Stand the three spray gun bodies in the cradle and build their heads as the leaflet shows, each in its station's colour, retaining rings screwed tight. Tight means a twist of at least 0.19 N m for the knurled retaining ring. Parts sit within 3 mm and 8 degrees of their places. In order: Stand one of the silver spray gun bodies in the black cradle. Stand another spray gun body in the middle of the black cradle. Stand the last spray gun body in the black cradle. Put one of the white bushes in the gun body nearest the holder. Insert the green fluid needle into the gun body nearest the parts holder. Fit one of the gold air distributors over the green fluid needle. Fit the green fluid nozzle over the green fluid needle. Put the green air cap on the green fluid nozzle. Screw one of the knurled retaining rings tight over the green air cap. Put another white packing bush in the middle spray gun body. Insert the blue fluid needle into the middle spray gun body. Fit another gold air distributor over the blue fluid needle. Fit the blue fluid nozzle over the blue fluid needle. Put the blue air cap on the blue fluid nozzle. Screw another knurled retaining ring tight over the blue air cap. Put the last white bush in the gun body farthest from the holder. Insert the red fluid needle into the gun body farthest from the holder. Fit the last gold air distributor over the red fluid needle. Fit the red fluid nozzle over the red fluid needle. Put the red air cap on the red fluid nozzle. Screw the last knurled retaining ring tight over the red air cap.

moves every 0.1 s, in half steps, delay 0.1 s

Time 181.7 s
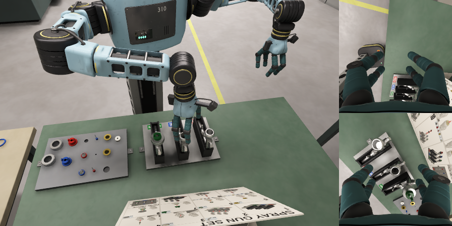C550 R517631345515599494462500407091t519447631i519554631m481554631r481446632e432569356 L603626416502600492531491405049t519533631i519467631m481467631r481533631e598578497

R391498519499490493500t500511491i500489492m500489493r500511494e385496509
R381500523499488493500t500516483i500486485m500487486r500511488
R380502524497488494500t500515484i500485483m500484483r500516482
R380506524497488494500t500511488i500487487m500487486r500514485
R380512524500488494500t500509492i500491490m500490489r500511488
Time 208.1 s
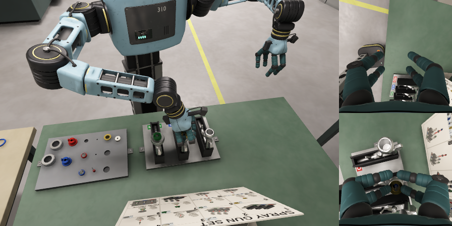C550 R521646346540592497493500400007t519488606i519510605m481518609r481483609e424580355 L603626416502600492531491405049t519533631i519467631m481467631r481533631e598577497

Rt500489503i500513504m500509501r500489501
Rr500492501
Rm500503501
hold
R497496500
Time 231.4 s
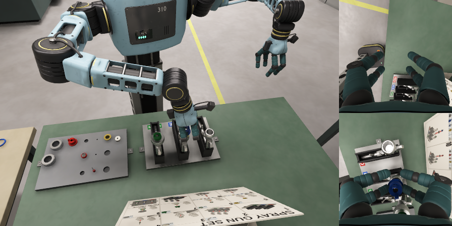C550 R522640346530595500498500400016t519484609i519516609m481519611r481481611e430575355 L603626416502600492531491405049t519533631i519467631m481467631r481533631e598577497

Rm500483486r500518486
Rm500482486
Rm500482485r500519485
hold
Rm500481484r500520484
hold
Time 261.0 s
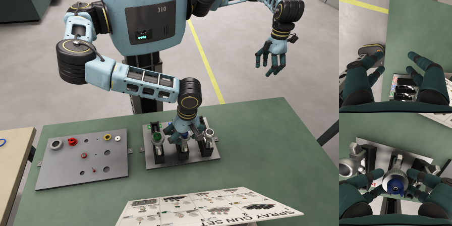C550 R516650346499600500414500449039t519473612i519527611m481528612r481472612e442577357 L603626416502600492531491405049t519533631i519467631m481467631r481533631e598577497

R496500501501372499500
R496498501500372500500
R499500501500372500500
R499500501500370500500
R499500501500378500500
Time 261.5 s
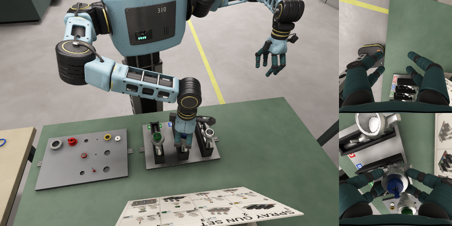C550 R516650346500600500494500400039t519473612i519527611m481528612r481472612e441578357 L603626416502600492531491405049t519533631i519467631m481467631r481533631e598578497

R496498501500414500500
R496498501500456500500
hold
hold
hold
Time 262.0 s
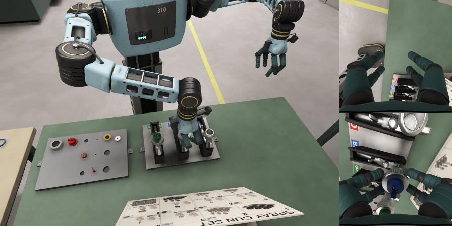C550 R515650346499600500541500409039t519473612i519527611m481528612r481472612e441579357 L603626416502600492531491405049t519533631i519467631m481467631r481533631e598578497

Rt500503497i500497498m500497497r500503497
R499500501500502500500t500508497m500492497r500508497
Rt500503498i500497498
Rt500499500i500496499m500497499r500502499
R497498500i500496499m500502500r500500499
R497498500499508499500t500500499i500500499m500499499r500501499
R496498501499546499500t500503499i500499499m500495498r500505498
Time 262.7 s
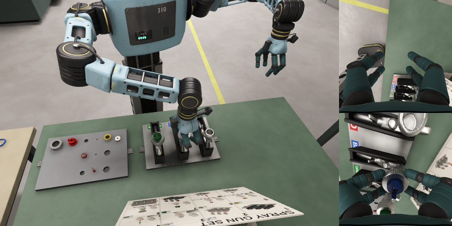C550 R516650346499600500540500408032t519475610i519523609m481523610r481477610e441579357 L603626416502600492531491405049t519533631i519467631m481467631r481533631e598578497

R496498501500590500500t500505497i500496497m500492496r500508496
R496498501500622500500t500504498m500494497r500507497
R497498500500634500500t500504498i500495497m500495497e504490502
R497498500500636500500i500494497m500495497r500507496
R497498500500638500500t500504498m500494497
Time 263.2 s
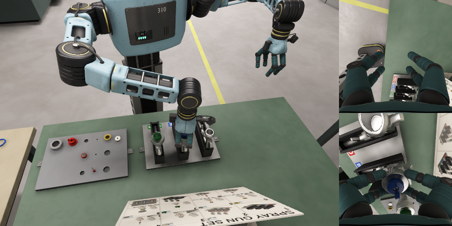C550 R515650346499600500479500402030t519477609i519523608m481521609r481479609e441578357 L603626416502600492531491405049t519533631i519467631m481467631r481533631e598578497

R499498501500638500500
R499498501499638499500
R499498501499636499500
R497498500500636500500
R497498500500636500500e505486503
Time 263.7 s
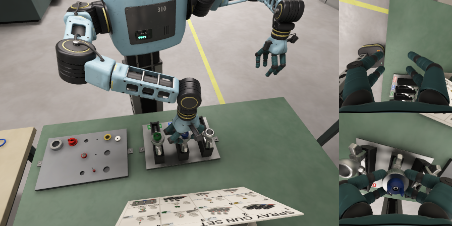C550 R516650346500600500405500469030t519477608i519522608m481520608r481480609e442577357 L603626416502600492531491405049t519533631i519467631m481467631r481533631e598577497

R497498500500636500500
R497498500500636500500
R497498500500636500500
R497498500500638500500
R497498500500638500500
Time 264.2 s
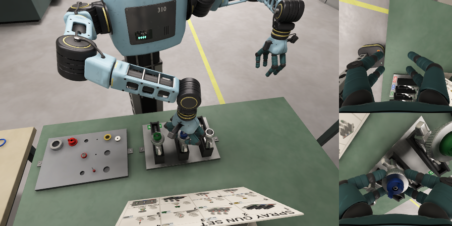C550 R516650346500600500424500565029t519477608i519522608m481520608r481480609e442574357 L603626416502600492531491405049t519533631i519467631m481467631r481533631e598578497

R497498500500638500500
R497498500500636500500
R496498501500636500500
R496498501500636500500
R496498501500636500500e510482505
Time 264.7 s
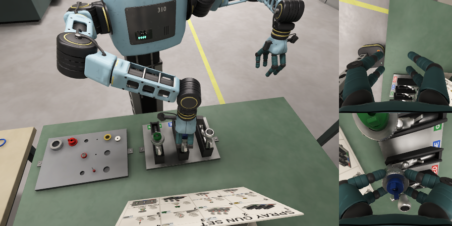C550 R516650346500600500517500599029t519477608i519522608m481520608r481480609e443573358 L603626416502600492531491405049t519533631i519467631m481467631r481533631e598578497

R497498500500630500500
R497498500500592500500
hold
hold
Rt500502500i500496499m500496499r500505498
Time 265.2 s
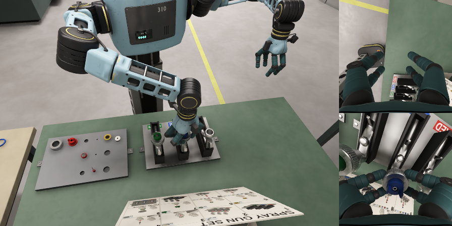C550 R516650346500600500583500556029t519477608i519522608m481520608r481480609e444570358 L603626416502600492531491405049t519533631i519467631m481467631r481533631e598577497

hold
R497498503500500500500t500502499i500497498m500497498r500504498
R497498503500502500500t500501499i500499499m500499499r500501499
Rt500499500i500501500m500501500r500499500
R497498503500502500500t500498501i500502501m500503500r500497500
Rt500497502i500503502m500504501r500496500
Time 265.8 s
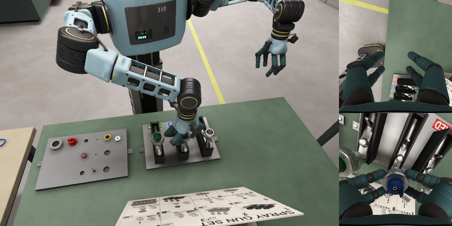C550 R516650346500600500584500554032t519476609i519524609m481522609r481478609e444570358 L603626416502600492531491405049t519533631i519467631m481467631r481533631e598577497

Rt500496504i500504504m500506503r500494503
R497498500500494500500i500504503m500506503r500494503
R497500500500456500500t500499501i500502501m500503502r500497502
R497500500500412500500
R496500501500382500500
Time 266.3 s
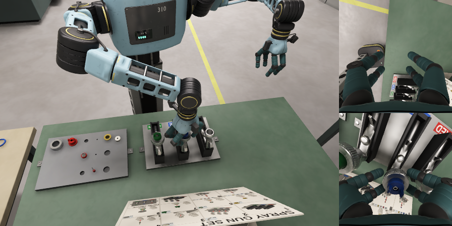C550 R516650346500600500576500565040t519472612i519528612m481527612r481472612e444570358 L603626416502600492531491405049t519533631i519467631m481467631r481533631e598577497

R496498501500370500500
R497498503500368500500
R499498501500366500500
R499498501499366499500
R499500501501368499500
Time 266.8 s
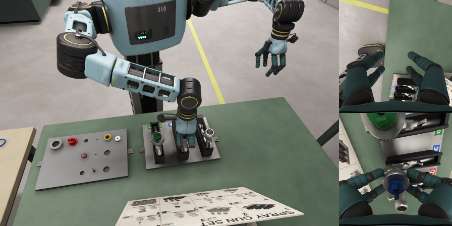C550 R516650346500600500488500599039t519473612i519527612m481527612r481472612e443573358 L603626416502600492531491405049t519533631i519467631m481467631r481533631e598577497

R496500501501368499500
R496500501500368500500
R496500501499366499500
R499500501499366499500e500504500
R499498501499368499500
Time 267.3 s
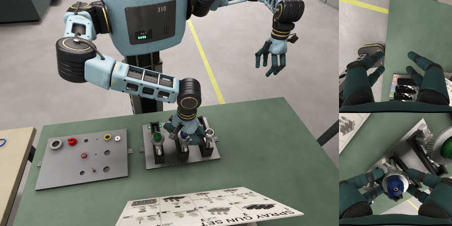C550 R515650346500600500410500543039t519473612i519527612m481527612r481472612e442576357 L603626416502600492531491405049t519533631i519467631m481467631r481533631e598577497

R499498501500368500500
R497498503500368500500
R496498501500366500500
R496498501500366500500
R497500500500366500500
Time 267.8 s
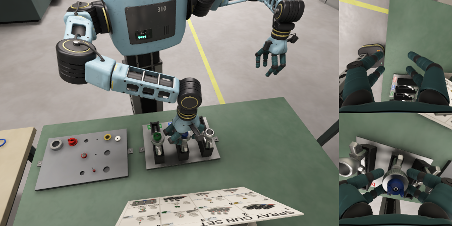C550 R515650346500600500415500447039t519473612i519527612m481527612r481472612e442577357 L603626416502600492531491405049t519533631i519467631m481467631r481533631e598577497

R499500501501368499500
R499500501501368499500
R496498501501368499500
R496500501500366500500e499498501
R496498501499366499500
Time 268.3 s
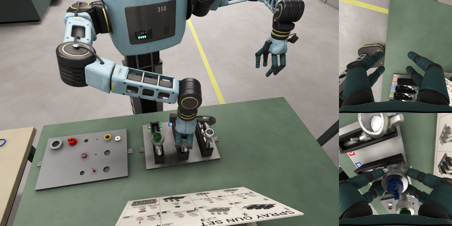C550 R515650346500600500499500400039t519473612i519527612m481527612r481472612e441579357 L603626416502600492531491405049t519533631i519467631m481467631r481533631e598577497

R499498501499374499500
R497498500500412500500
hold
hold
R497500503500498500500
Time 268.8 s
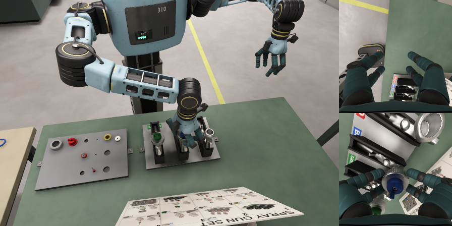C550 R515650346500600500563500422039t519473612i519527612m481527612r481472612e441579357 L603626416502600492531491405049t519533631i519467631m481467631r481533631e598578497

hold
Rt500503497i500496497m500497497r500503497
R497498500500502500500t500501500i500499500m500499500r500501500
Rt500503499i500495498m500495498r500505498
Rt500503499
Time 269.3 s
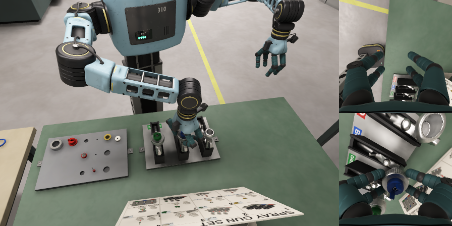C550 R515650346499600500563500422035t519474611i519525610m481526611r481474611e441579357 L603626416502600492531491405049t519533631i519467631m481467631r481533631e598578497

Rt500499500i500497499m500497499r500502499
Ri500499499m500496499r500503499
R499500501500508500500t500501499i500497498m500497498r500504498
R497500503500548500500t500505498i500493496m500493496r500508496
R497500503500590500500t500505497i500492496m500493496r500508495
R497498503499622499500r500507496
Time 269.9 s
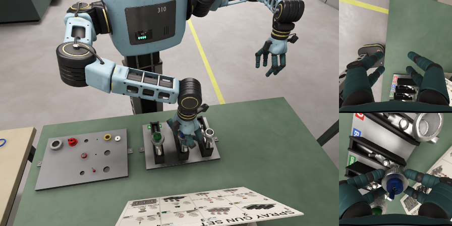C550 R515650346499600500557500417031t519475610i519522609m481521609r481478609e441579357 L603626416502600492531491405049t519533631i519467631m481467631r481533631e598578497

R499498501499634499500t500504498i500492496m500494497r500507496
R496498501500636500500m500493496r500508495
R496498501500636500500t500505498i500491495m500492496r500509495
R497498500500636500500e504490502
R497496500500638500500m500493496
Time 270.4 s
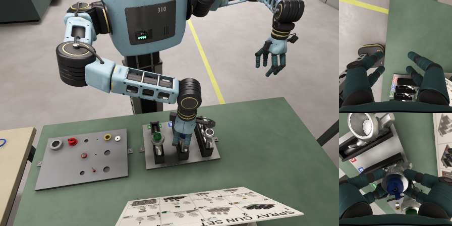C550 R515651346499600500464500407029t519476609i519521608m481519608r481479609e441579357 L603626416502600492531491405049t519533631i519467631m481467631r481533631e598578497

R497496500500638500500
R499498501500638500500
R499498501500636500500
R499498501500636500500
R497498500500636500500
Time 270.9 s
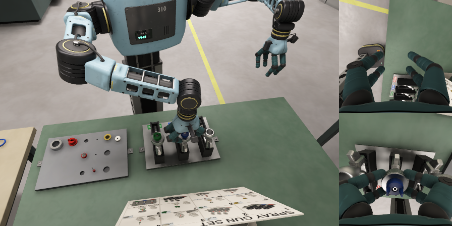C550 R515651346500600501401500483029t519476609i519521608m481519608r481479609e442577357 L603626416502600492531491405049t519533631i519467631m481467631r481533631e598577497

R497498500499636501500e505486503
R497498500499636501500
R497498500500636500500
R497498500500638500500
R497498500500638500500
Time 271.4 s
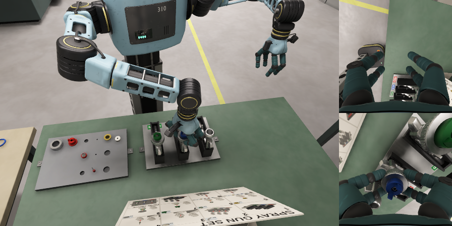C550 R516651346500600500435500576029t519476610i519521608m481519608r481479609e442575357 L603626416502600492531491405049t519533631i519467631m481467631r481533631e598577497

R497498500500638500500
R497498500500636500500
R496498501500636500500e507482505
R496498501500630500500
R496496501500592500500
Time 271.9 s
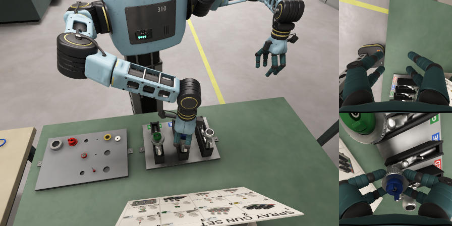C550 R516651346500600500531500595028t519476609i519521608m481519608r481479609e443573358 L603626416502600492531491405049t519533631i519467631m481467631r481533631e598577497

R496496501500548500500
hold
R496498501
hold
Rt500504498i500493496m500496498r500505497
Rt500501500i500497499m500499500r500502499
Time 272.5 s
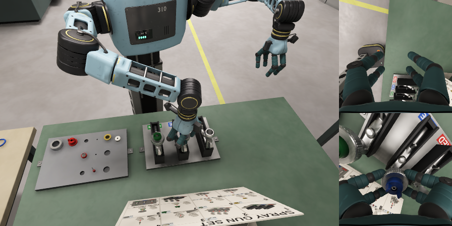C550 R516651346500600500565500576030t519476610i519522609m481518608r481481608e444571358 L603626416502600492531491405049t519533631i519467631m481467631r481533631e598577497

Rt500499500i500501500m500501500r500499500
Rt500499502i500503501m500503500r500497500
Rt500498502i500503501m500505500r500495500
Rt500497504i500504503m500508504r500492503
Rt500497503i500504503m500508505r500493504
Rt500500499i500503502m500505504r500495503
R499498501i500501501m500501501r500499501
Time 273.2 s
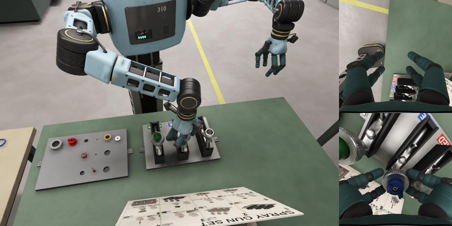C550 R515651346500600500566500575040t519471614i519527611m481526611r481473611e444571358 L603626416502600492531491405049t519533631i519467631m481467631r481533631e598577497

R499490501
R496476501
R496454501
R496434501
R499422501
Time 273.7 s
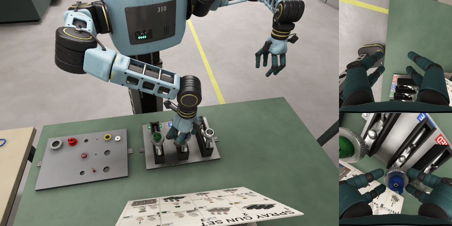C550 R515647346500600500566500575039t519473612i519528612m481528612r481472612e443569358 L603626416502600492531491405049t519533631i519467631m481467631r481533631e598577497

R499420501
R499436501
R497456503
R496476501
R496488501
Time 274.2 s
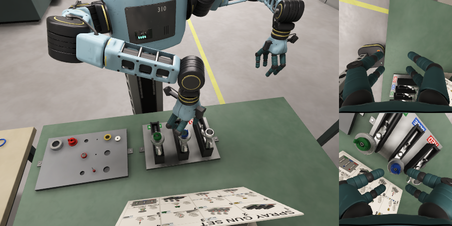C550 R516632346500600499566500575039t519473612i519528612m481528612r481472612e441563359 L603626416502600492531491405049t519533631i519467631m481467631r481533631e598577497

hold
hold
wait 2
Rt500495506i500505506m500505506r500496506
Rt500483515i500517515m500517515r500483515
Rt500470518i500530518m500530518r500470518
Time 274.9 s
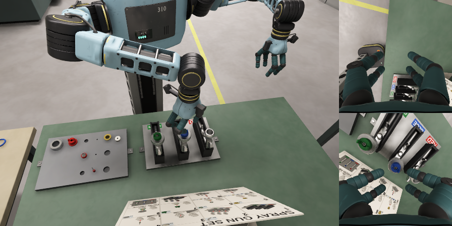C550 R515631346500600500566500575041t519472613i519529613m481528613r481471613e441562359 L603626416502600492531491405049t519533631i519467631m481467631r481533631e598577497

Rt500468513i500529514m500529514r500471514
Rt500479505
Rt500490501i500513501m500513501r500487501
Rt500497500
Ri500504499
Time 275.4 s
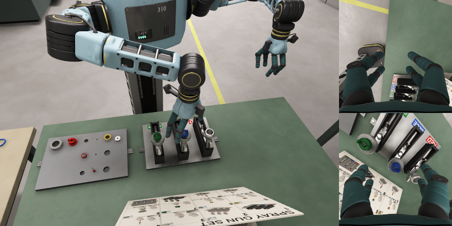C550 R515631346500600500566500575112t519435631i519562632m481562632r481438632e441562359 L603626416502600492531491405049t519533631i519467631m481467631r481533631e598577497

Rt500506500i500495500m500494500r500506500
R491500502500492500500t500512500i500488500m500488500r500512500
R481500503500482500500m500488500
R464498505500462500500t500510499i500490499m500489499r500510499
R449498506500442503500t500510500i500490500m500489500r500511500
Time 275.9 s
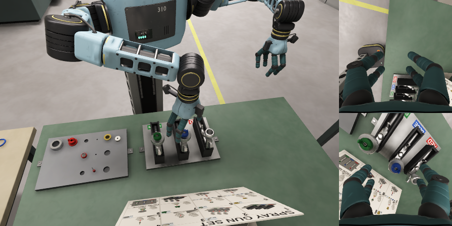C550 R515631346500600500563500578097t519444632i519556632m481556631r481444632e440562359 L603626416502600492531491405049t519533631i519467631m481467631r481533631e598577497

R430498509498416504500t500511500i500489500m500488500r500511500
R414498509500398506500t500512500i500489500m500488500r500512500
R404498513500384506500t500511500i500489500m500488500r500511500
R397498514498378507500t500511500i500489500m500488500r500511500
R397500514498374507500t500512500i500489500m500488500r500512500
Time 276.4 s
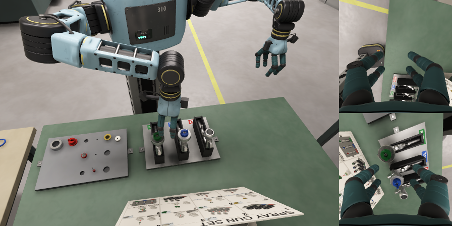C550 R500631348498600498506502600066t519460631i519542631m481540631r481459631e426562358 L603626416502600492531491405049t519533631i519467631m481467631r481533631e598577497

R397502514498372507500t500512500i500488500m500488500r500512500e406506514
R401510516498372507500t500505500i500489500m500495500r500507500e407510519
R406518517497372505500t500504500i500494500m500495500r500505500e407514524
R413528519497374505500t500504499i500496499m500496499r500504499
R418538519496374504500t500511497i500487496m500485496r500515496
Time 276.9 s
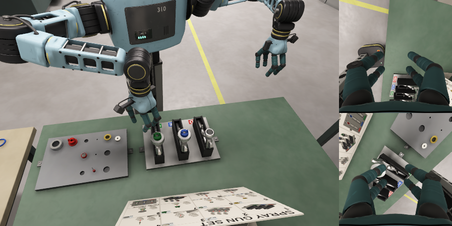C550 R479632351498600493422503562038t519473631i519527632m481527631r481472631e404565361 L603626416502600492531491405049t519533631i519467631m481467631r481533631e598577497

R425548521496374504500t500501500i500498500m500499500r500502500
R429558523496374501500
R436568525496374501500
R443578527494374500500e438536542
R449582527494376500500i500501500
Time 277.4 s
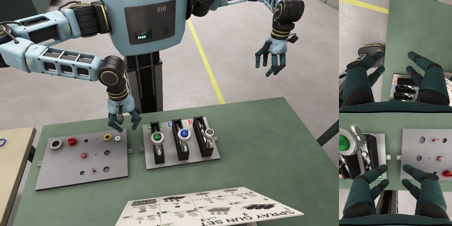C550 R463643355505599491404502472031t519476631i519523631m481523631r481477631e386573369 L603626416502600492531491405049t519533631i519467631m481467631r481533631e598577497

R453584526495380497500
R458588522496398498500
R465586518496418498500e477536523
R477572513497448500500e491528508 Le501510499
R488552508499472499500e498522504
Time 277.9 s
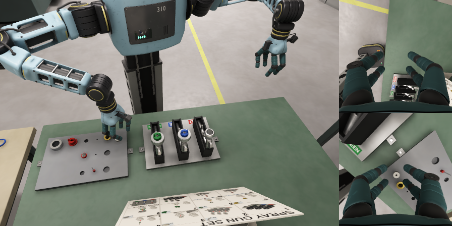C550 R453662360512599494456500410032t519476631i519524631m481524631r481476631e376581376 L603626416502600492531491405049t519533631i519467631m481467631r481533631e598577497

R496528504e504512499
R499510501500496500500e501506499
R499502501
hold
hold
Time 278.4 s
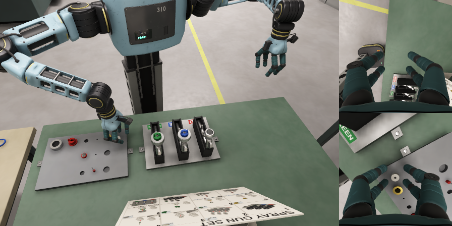C550 R452669361513599496468500405032t519476631i519524631m481524631r481476631e376584377 L603626416502600492531491405049t519533631i519467631m481467631r481533631e598578497

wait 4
R500498503
hold
hold
hold
R499508501
R497516503
R497526503
R497532503
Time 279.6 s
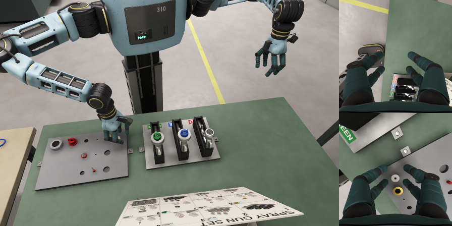C550 R452670361513599496468500405032t519476631i519524631m481524631r481476631e377584376 L603626416502600492531491405049t519533631i519467631m481467631r481533631e598578497

R497530503
R499524501
R499514501
hold
hold
